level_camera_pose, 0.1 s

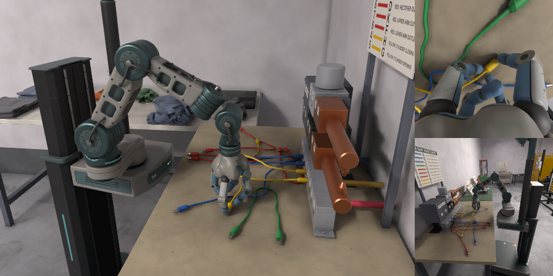R 58 576 918, 3 100 5, -93 0 37, 15, tips 0 -17 158, 50 0 157, 0 18 158, 23 0 98. Base. Camera 601, -1 38 93, 100 2 0
R515644479503600505407500537015t500500500i500500500m500500500r500500500 B500500500

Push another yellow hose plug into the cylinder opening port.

R515644480503600506407500537012t500502500i499500500m500498500r500500501
